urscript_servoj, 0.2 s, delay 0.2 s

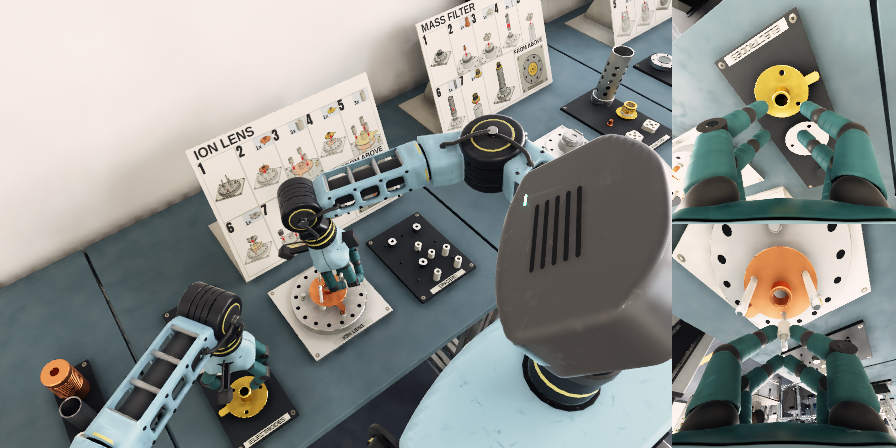R joints 90 6 -103 74 -82 98 -77, 444 -35 94, -20 -28 -94, 82 -58 0, 8, tips 19 -12 131, 19 12 130, -19 6 128, -19 -6 128. L joints 74 62 -86 119 -102 84 119, 407 227 69, 0 0 -100, 48 88 0, 32, tips 18 24 131, 19 -24 131, -19 -24 131, -19 23 131. Torso joints 730. Base. Camera 11 264 892, 54 -34 -77, -57 -82 -4
servoj([1.5759, 0.1091, -1.7897, 1.2973, -1.4295, 1.7040, -1.3496]) # right
rq_move(238) # right
set_thumb([0.019, -0.012, 0.131]) # right
set_index([0.019, 0.012, 0.130]) # right
set_middle([-0.019, 0.006, 0.128]) # right
set_ring([-0.019, -0.006, 0.128]) # right
servoj([1.2830, 1.0842, -1.5052, 2.0818, -1.7859, 1.4720, 2.0776]) # left
rq_move(182) # left
set_thumb([0.018, 0.024, 0.131]) # left
set_index([0.019, -0.024, 0.131]) # left
set_middle([-0.019, -0.024, 0.131]) # left
set_ring([-0.019, 0.023, 0.131]) # left
set_torso([0.730])
set_base([0.000, 0.000, 0.0000])

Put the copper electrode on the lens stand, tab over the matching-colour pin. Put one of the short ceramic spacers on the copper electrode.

servoj([1.5416, 0.1020, -1.8113, 1.2824, -1.4552, 1.6688, -1.3546]) # right
rq_move(255) # right
set_thumb([0.019, -0.003, 0.127]) # right
set_index([0.019, -0.002, 0.124]) # right
set_middle([-0.019, -0.002, 0.124]) # right
set_ring([-0.019, 0.001, 0.124]) # right
rq_move(183) # left
set_thumb([0.018, 0.025, 0.131]) # left
set_base([0.000, 0.000, -0.0001])
